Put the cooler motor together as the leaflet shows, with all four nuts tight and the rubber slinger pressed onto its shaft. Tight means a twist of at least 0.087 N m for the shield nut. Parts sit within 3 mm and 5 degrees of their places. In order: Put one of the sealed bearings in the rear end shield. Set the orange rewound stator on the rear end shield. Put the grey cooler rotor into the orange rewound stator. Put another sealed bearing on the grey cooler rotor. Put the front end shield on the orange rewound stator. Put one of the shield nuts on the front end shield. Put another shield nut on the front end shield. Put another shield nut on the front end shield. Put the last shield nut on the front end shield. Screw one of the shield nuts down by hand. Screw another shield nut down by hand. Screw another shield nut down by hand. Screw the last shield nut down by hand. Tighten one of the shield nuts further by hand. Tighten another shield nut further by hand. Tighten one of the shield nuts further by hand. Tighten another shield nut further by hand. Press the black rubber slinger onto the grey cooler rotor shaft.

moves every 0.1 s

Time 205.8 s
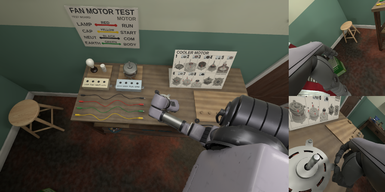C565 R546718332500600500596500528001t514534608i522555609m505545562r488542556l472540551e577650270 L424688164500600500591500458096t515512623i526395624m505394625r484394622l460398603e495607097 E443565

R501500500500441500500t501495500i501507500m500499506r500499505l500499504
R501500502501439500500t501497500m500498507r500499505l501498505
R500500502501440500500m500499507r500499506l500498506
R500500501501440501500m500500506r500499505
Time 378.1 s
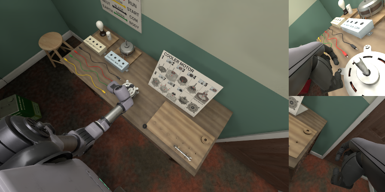C569 R600684188499600500575501566008t515530609i522563609m505543574r489540566l473538559e551603104 L455713346495600506566508425008t515470609i522437610m505457574r489460566l473462559e434648255 E540569

L522486529500528500500
L530488538500534500500
L529493538500533500500
L523502530500528500500
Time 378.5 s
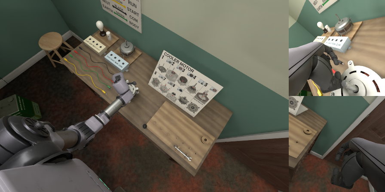C569 R600685188499600500575501566008t515530609i522563609m505543574r489540566l473538559e551603104 L466708360497600507527508404008t515470609i522437610m505457574r489460566l473462559e434647263 E540569

L515510519501521500500
L508509509501512499500
hold
hold
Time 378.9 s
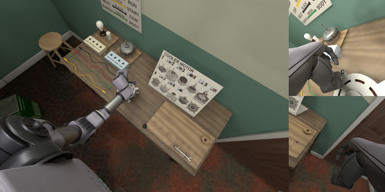C569 R600685188499600500575501566008t515530609i522563609m505543574r489540566l473538559e551603104 L470711365499600508507508401008t515470609i522437610m505457574r489460566l473462559e435646267 E540569

hold
hold
hold
L500505500500497500500
L501509499500494500500
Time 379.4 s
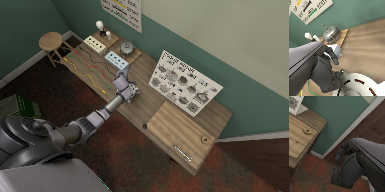C569 R600685188499600500575501566008t515530609i522563609m505543574r489540566l473538559e551603104 L470712365499600508511508401008t515470609i522437610m505457574r489460566l473462559e435647267 E540569

L502511499500495500500
L501510500
L500508500
L500506500
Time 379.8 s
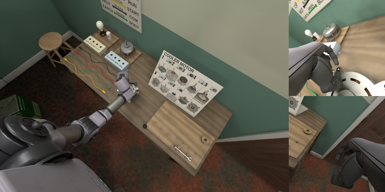C569 R600685188499600500575501566008t515530609i522563609m505543574r489540566l473538559e551603104 L471716365499600508514509401007t515470608i522437610m505457574r489460566l473462559e438647267 E540569

hold
Lt500499501i500502500
Lt500496501i500505500
Li500505500
Li500506500
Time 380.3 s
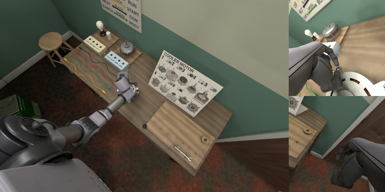C569 R600685188499600500575501566008t515530609i522563609m505543574r489540566l473538559e551603104 L471716365499600508514508401002t516466608i522441610m505457574r489460566l473462559e438647267 E540569

Lt500498501i500506500
Li500506500
Lt500502501i500506500
Lt501494497i500507495m500500499r500500499l500500499
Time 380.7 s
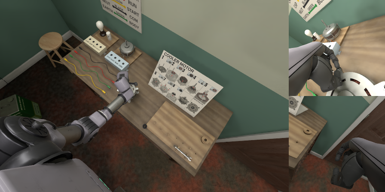C569 R600685188499600500575501566008t515530609i522563609m505543574r489540566l473538559e551603104 L471716365499600508514509401000t515466608i521447610m505457574r489460566l473462559e438647267 E540569

L500504499499501500500t502484493i499514490m500500497r500500497l500500497
L500504498499506500500t504477488i499518485
L500503499500511501500t504479489i499518487m500500497r500500497
L499503498500514501500m500500497r500500497l500500498
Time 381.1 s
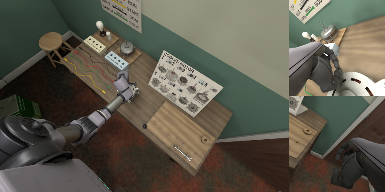C569 R600685188499600500575501566008t515530609i522563609m505543574r489540566l473538559e551603104 L471716366500600508506508401000t515466608i521448609m505457571r489460563l473462556e436646267 E540569

L500503499500515500500m500500497l500500498
L500504499500515500500m500500497r500500497l500500498
L500503499500515501500m500500497r500500497l500499498
L500503499500516501500m500500497l500499498
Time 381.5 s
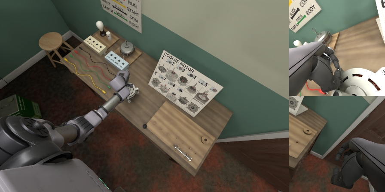C569 R600685188499600500575501566008t515530609i522563610m505543574r489540566l473538559e551603104 L471715366501600508486508401000t516466609i521447609m505457568r489460559l473462554e432646268 E540569

L500504499500515500500m500500497r500499497l500499498
L500504499500510500500m500500497l500499498
Lm500499498
Lm500499498r500499499l500499499
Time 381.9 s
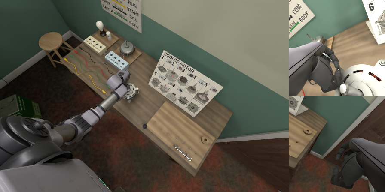C569 R600685188499600500575501566008t515530609i522563609m505543574r489540566l473538559e551603104 L471715366503600508473509404000t517467609i521447610m505456564r488459557l472461552e430645268 E540569

Lm500499499r500498499
Lm500499499
Lt501483491i499513490m500500502r500500502l500500501
Lt500494497i500500497m500501507r500501505l500502505
Lt499502499i501492500m500501507r500503508l500501506
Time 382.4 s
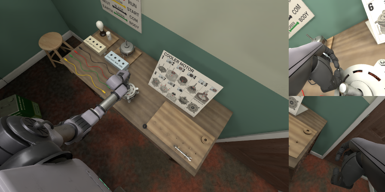C569 R600685188499600500575501566008t515530609i522563609m505543574r489540566l473538559e551603104 L471716366503600508472509404000t516466608i522446608m505456567r488458559l473461554e429645269 E540569

Lt500504500i501491501m500500506r500502507l500501505
Lm500500506r500501505l500501504
L500502499500500501500r500500503
hold
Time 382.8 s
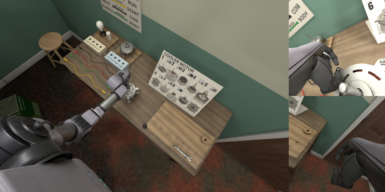C569 R600685188499600500575501566008t515530609i522563609m505543574r489540566l473538559e551603104 L471716366502600508472508404006t516469607i522438610m505457574r489460566l473463559e430645269 E540569

L500502499500499500500
L500501499500492500500
L499500498500485500500
L500499498500482500500
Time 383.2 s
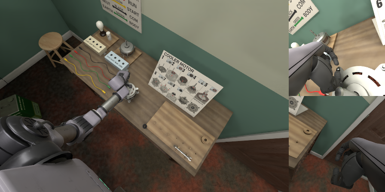C569 R600685188499600500575501566008t515530609i522563609m505543574r489540566l473538559e551603104 L471716365501600508486508401007t516469608i522438610m505456574r489460566l473463559e432646268 E540569

L500498499500483500500t500501501
L501498500501489500500
hold
hold
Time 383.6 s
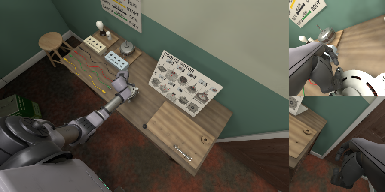C569 R600684188499600500575501566008t515530609i522563609m505543574r489540566l473538559e551603104 L471715365500600509500509400008t516470609i522438610m505456574r489460566l473463559e435646267 E540569

hold
L500501500500493501500
L499502500500487500500
L500502500500485500500
